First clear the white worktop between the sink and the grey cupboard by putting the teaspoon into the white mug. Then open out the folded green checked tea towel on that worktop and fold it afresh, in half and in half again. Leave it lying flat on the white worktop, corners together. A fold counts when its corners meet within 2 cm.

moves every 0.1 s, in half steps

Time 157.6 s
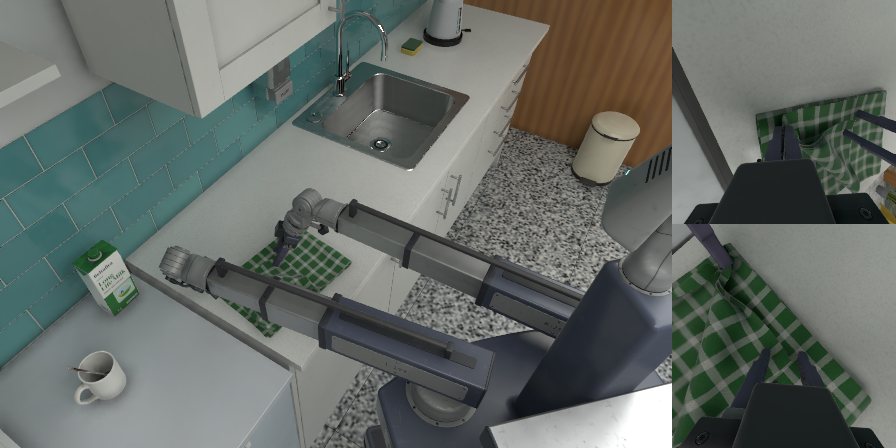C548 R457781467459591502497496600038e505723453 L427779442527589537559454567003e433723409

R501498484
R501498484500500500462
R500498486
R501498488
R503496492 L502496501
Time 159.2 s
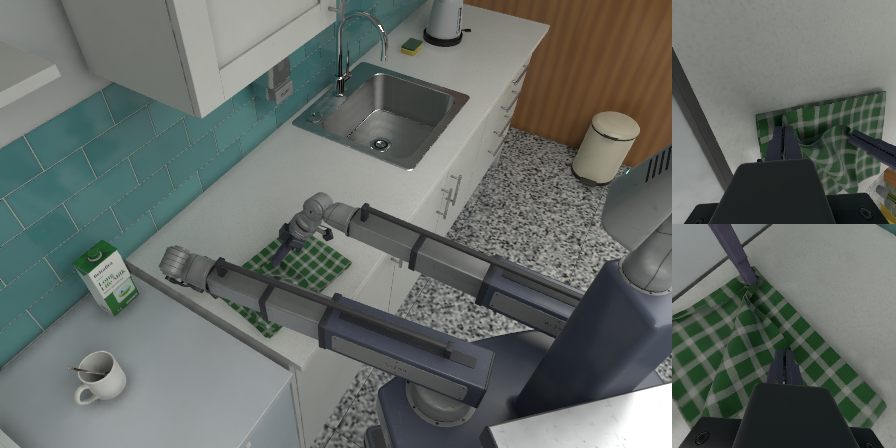C548 R457776460445584496495501600002e513723449 L427779442527589537559454567003e433723409

R503450437486496536500
R503454423478492529500
R504464414473490518500
R504486404479492503500
R503510398486494488500
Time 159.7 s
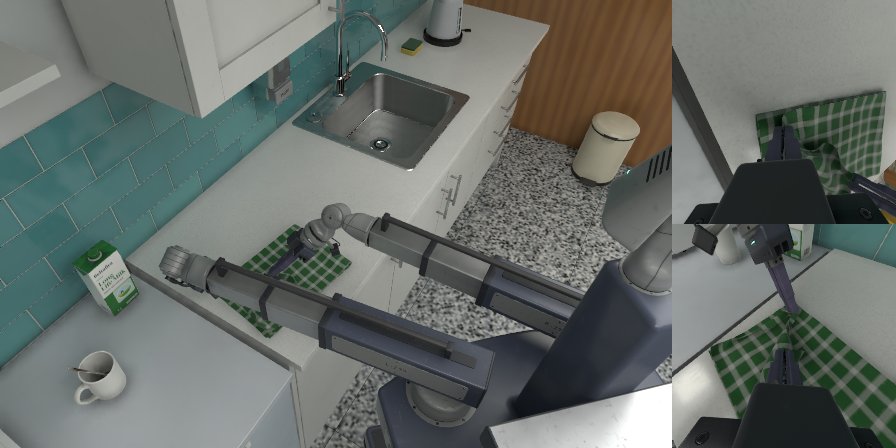C548 R458767441431570481488515598002e523723441 L427779442527589537559454567003e433723409

R503528401491494477500
R504536414494492469500
R503534430497494472500
R502528446501498477500
R504516469502500487500
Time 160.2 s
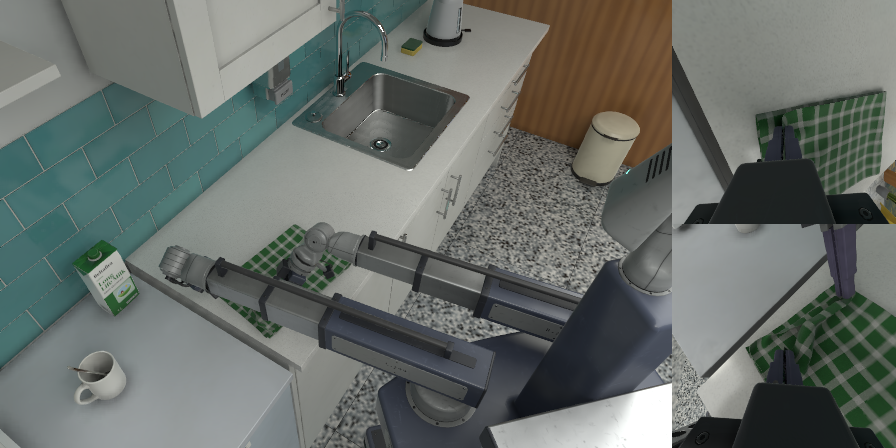C548 R458775421448582476488521597002e514723426 L427779442527589537559454567003e433723409

hold
hold
hold
hold
R501504484502500497500 L497498493
R501510467506500492500 L492498487
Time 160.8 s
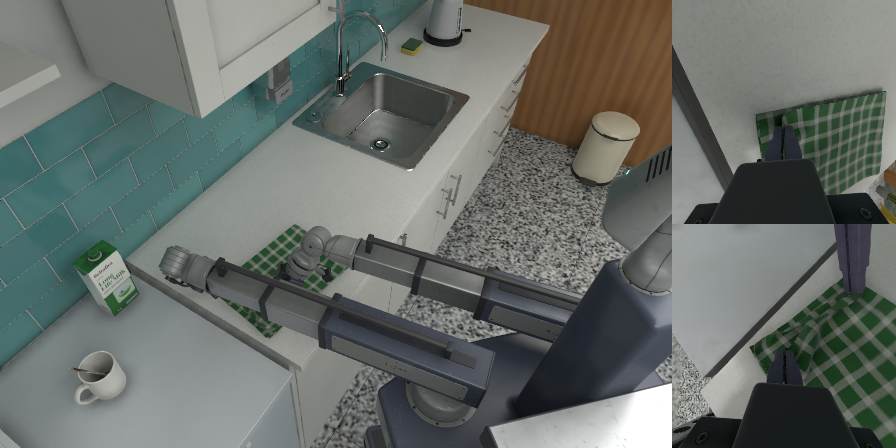C548 R458776419451584476489521597002e512723424 L427779442527589537559454567003e433723409

R501514455508500488500 L488498485
R502514458506500487510 L490498486500500500510
R502508472 L494498491500500500509
R502502487499500497519 L496498495500500500518
hold
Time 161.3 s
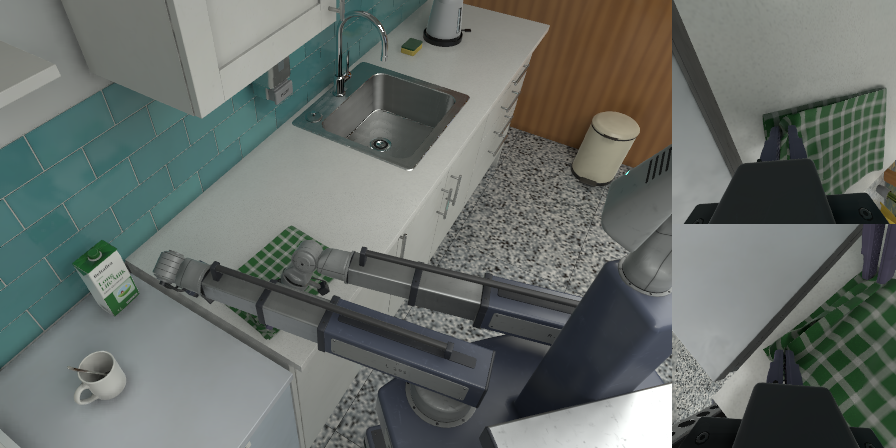C548 R458779410457588480490518598002e509723415 L424779439527589537559454567013e431723406

L501496498
R503498499
R501498498 L499496497
R502496497 L499496497500500500500
R503496492499500502500 L497494493501500498500
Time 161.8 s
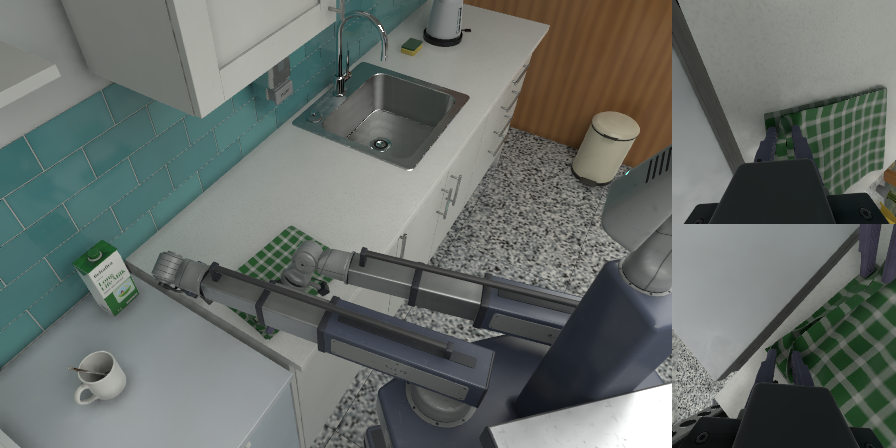C548 R458779410457588480490518598021e509723415 L424779438527589537559454567021e431723406

R504492483498500503500 L492492487505500496500
R502488475497500508500 L485488483508500496500
R503484471495500511500 L481484478509500494500
R504480469494500513500 L481480475511500491500
R504476469492500516500 L482476476514500490500
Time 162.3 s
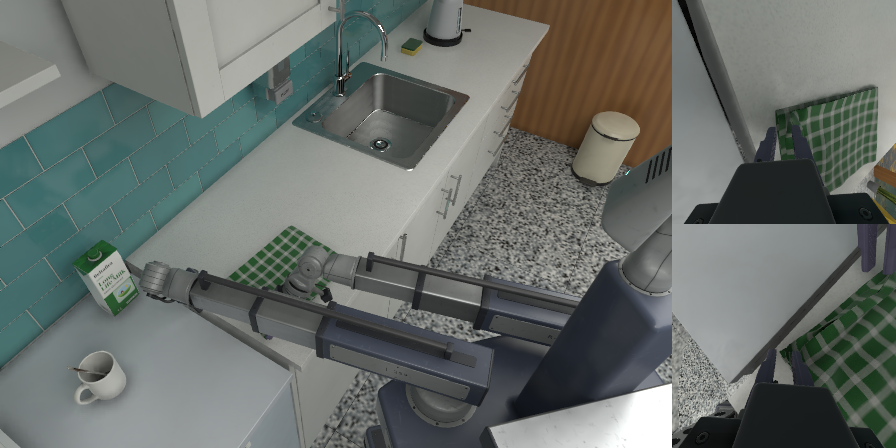C548 R458776404452584477489520597021e513723411 L420777434531585543556447564021e425723399

R504472469492500519500 L483472479517500489500
R504468476491500521500 L487468484518500488500
R503466485491500521500 L491466489518500488500
R502474494493500514500 L496474495513500492500
hold
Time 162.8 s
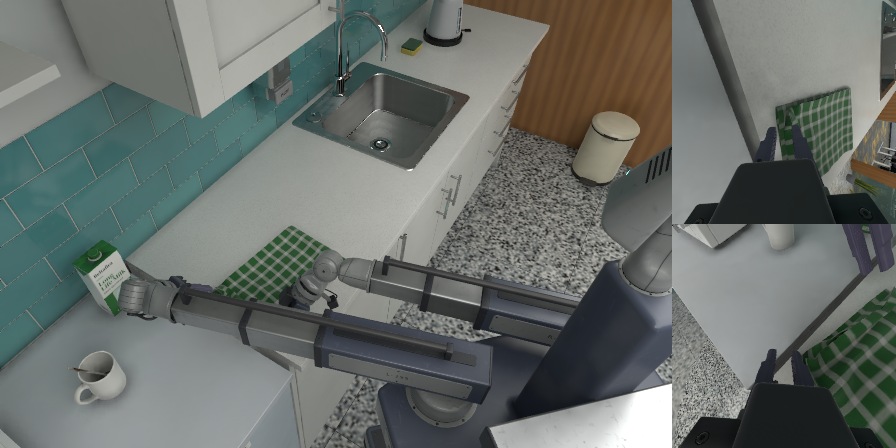C548 R459770399439574472486525596021e521723410 L417770430539575554551434555021e417723390

L502494501501500498500
L502496501
hold
hold
R509496523503498502497 L509496501504506505503
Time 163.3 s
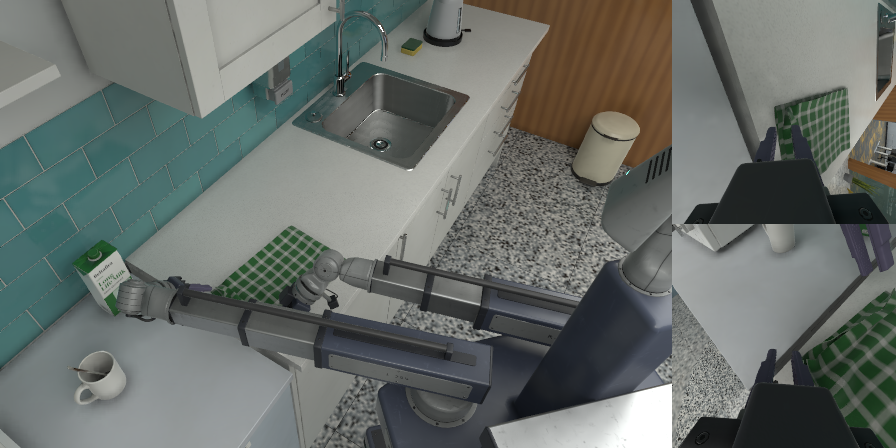C548 R459770399439574471485525596021e521723410 L417770430539574554550433555021e417723390

R518496548507494504495 L516496501507514512509
R527494575508492506500 L526498501511522517500
R532494589507490507494 L531498501513526521514
R532494596509488508500 L533498501514528522500
R532496596510488507500 L536498500516530523512
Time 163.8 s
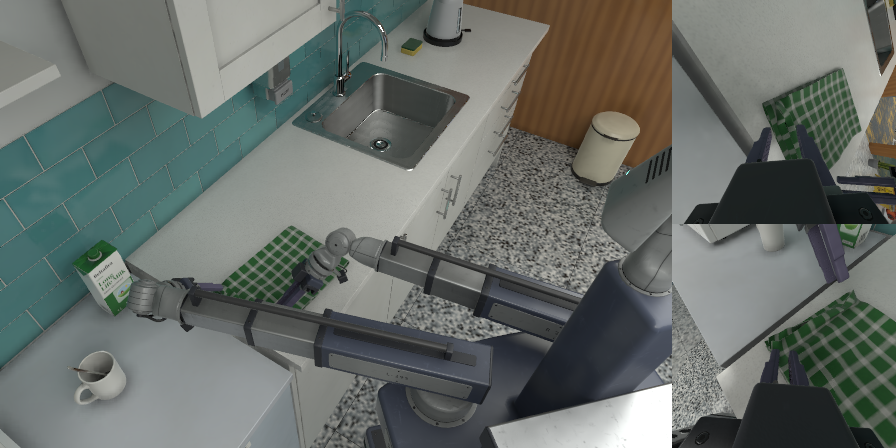C548 R465769418437572471476517596012e527723424 L423770430539574554569438536039e423723390

R528498591509488504500 L542498499514530522500
R526500584509490501497 L546498499513528523505
R520504578508488498500 L549500499512526525500
R519506573507488497500 L552502498514526526504
R516506566507488497500 L550502500514522529500
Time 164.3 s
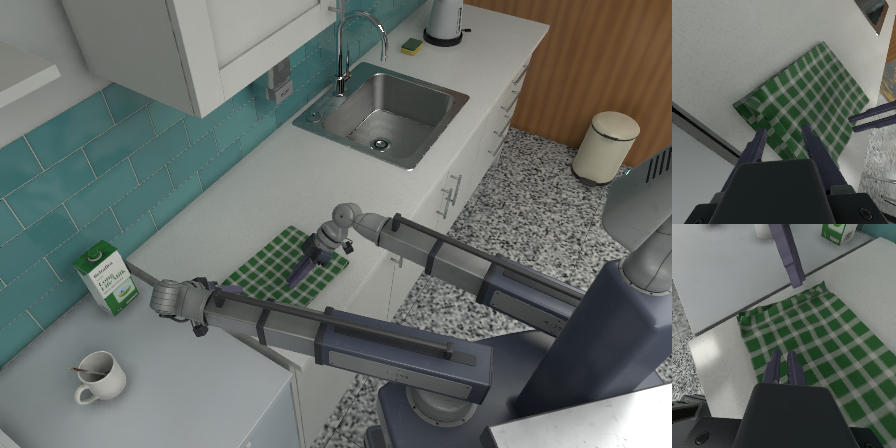C548 R470770438440574470467511594009e529723442 L434771429536576555587451511049e435723389

R517508564507490497500 L550502500514522529503
R516506563509490497500 L550502500513522530500
R516508566509492497503 L550502500511524531503
R514510565511492495503 L554506502507526529500
R516512566512492493503 L554508502505528525500
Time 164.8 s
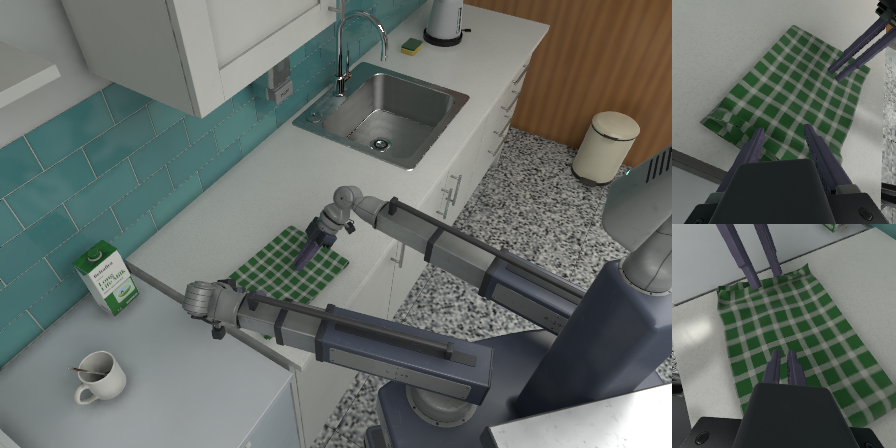C548 R474772454445578471460505591009e529723456 L447773430528578555596475488055e452723387

R514514562510492492503 L553508504503528524500
R513516559511494491503 L552510505502528526500
R511516555511494488495 L550512507501528527500
R512518551511494488500 L548514508498526528500
R508522542512496482500 L537522506488522526500
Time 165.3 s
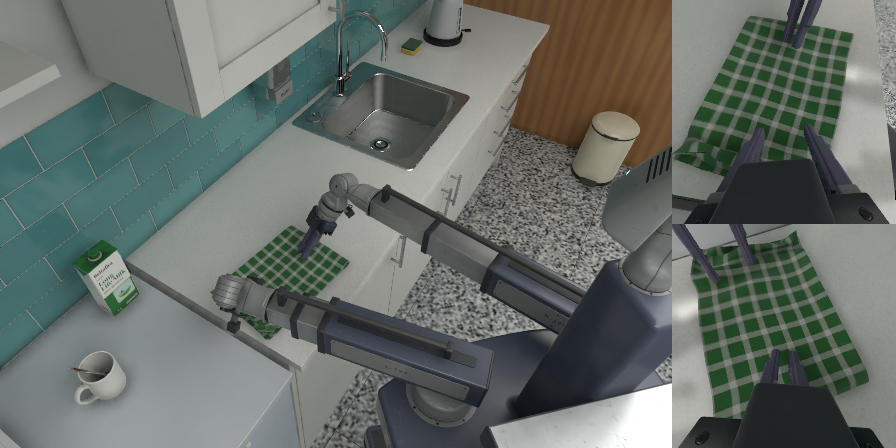C548 R476777468454585475455501589012e525723467 L458776431522584550594496466055e467723390

R506526531516498477500 L527528503480516523500
R504524515513498477500 L513524502478510514500
R503516507509500482500 L506516499484504509500
L496508488491500503500
R501500498502500497500 L490502472
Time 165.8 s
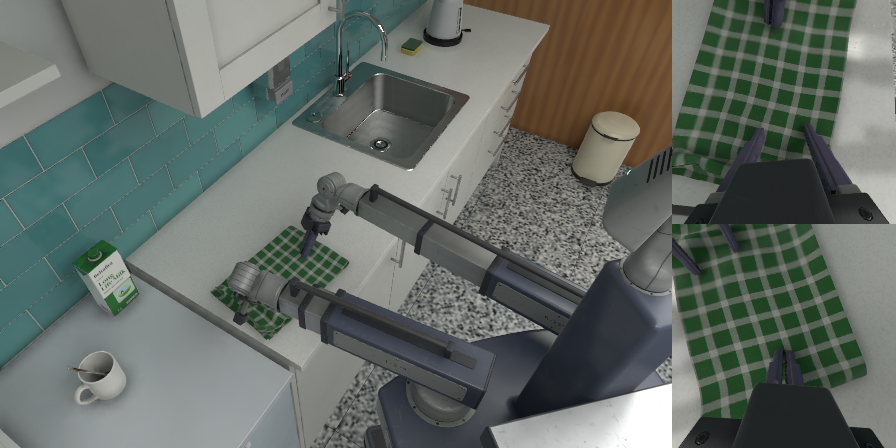C548 R477781471467593482454501589004e518723467 L460781430516592537592500460055e473723397

R503500499 L483500457
L480498451500500500500
L478500447
L476500446
L476500443
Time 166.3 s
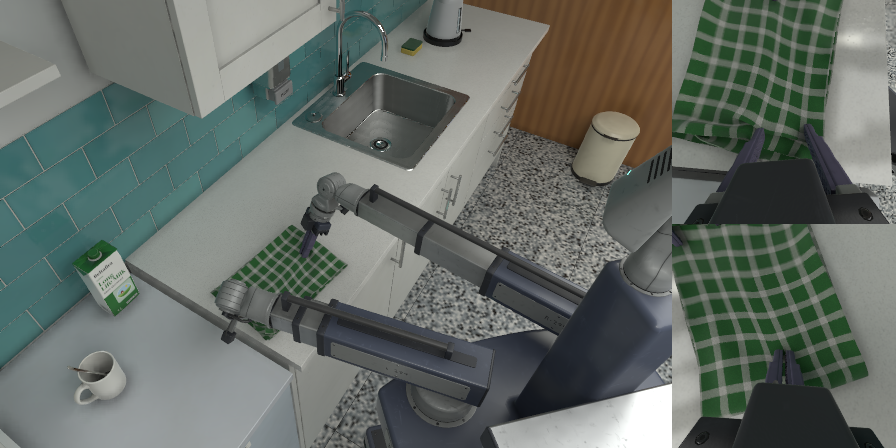C548 R477781471467593482454500589004e518723467 L455781417516591537592500460055e469723387

L476500446
L476500446
L478498450500502500500
L484490466509504497500
L491480484518508495500
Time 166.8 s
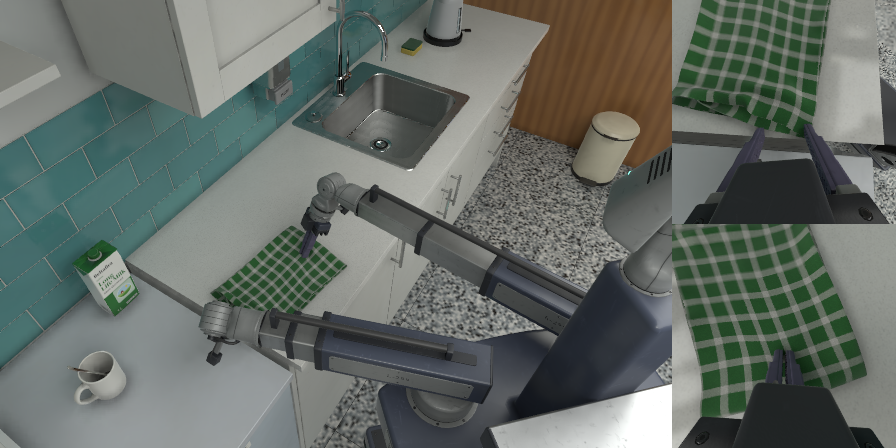C548 R477781470467593482454500589004e518723467 L450779406518590540591500459055e464723377

L493476503519510493500
L493478514519514493500
L494478520516514494500
L492478526514516493500
L485478555514522493500
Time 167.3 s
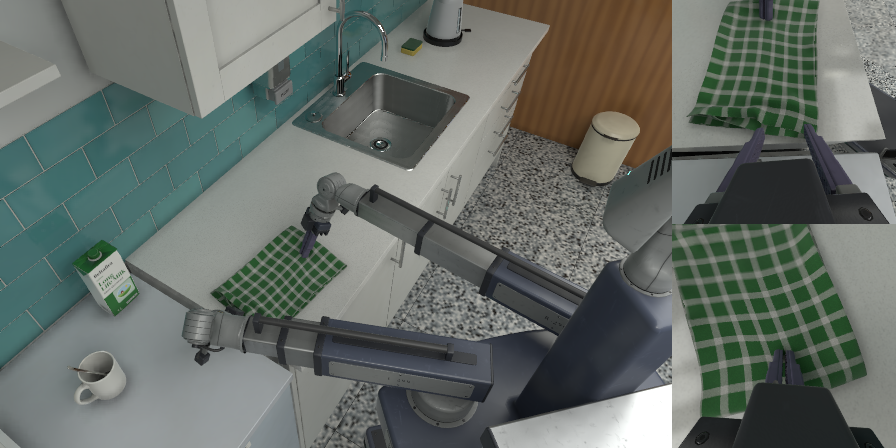C548 R477781470467593482454500589004e518723467 L448774410529581550586501448055e456723374

L477480585513530492500
L477488588506528494500
L483496573501522498500
L488502562497518501500
L488504562496520502500
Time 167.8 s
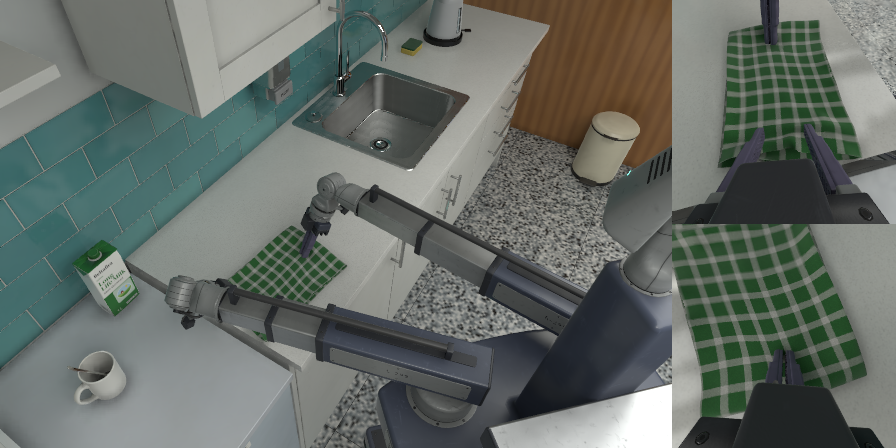C548 R477781471467593482454500589004e518723467 L443773428541579545573501432055e442723391

L485514574490524508500
L485522581487526513500
L491528568482524519500
L494528542483518522500
L499524516485510519500
